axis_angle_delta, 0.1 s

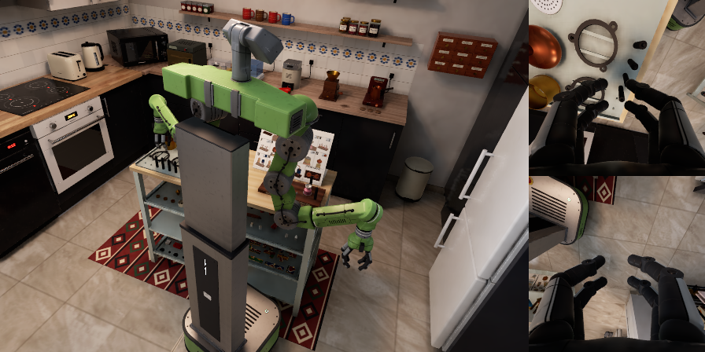R 151 -498 92, -9 -4 -100, 43 -90 0, 31, tips 18 -24 147, 18 23 146, -18 24 147, -18 -24 146. L 201 681 151, 0 -1 -100, -86 -50 0, 25, tips 19 20 146, 18 -21 147, -18 -20 147, -18 20 147. Base. Camera -802 -678 1109, 68 46 -58, 59 -81 6

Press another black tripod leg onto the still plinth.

right position: 0.0 0.0 0.0; rotation: -0.24 0.97 0.03 0.1; gripper: 3.1; thumb: 0.0 0.0 0.0; index: 0.0 -0.1 0.0; middle: 0.0 0.0 0.0; ring: 0.0 0.0 0.0
left position: -3.5 3.9 -1.8; rotation: 0.09 0.05 0.99 5.3; gripper: 2.5; thumb: 0.0 0.0 0.0; index: 0.0 -0.1 0.0; middle: 0.0 0.0 0.0; ring: 0.0 0.0 0.0
base: 0.0 0.0 0.0
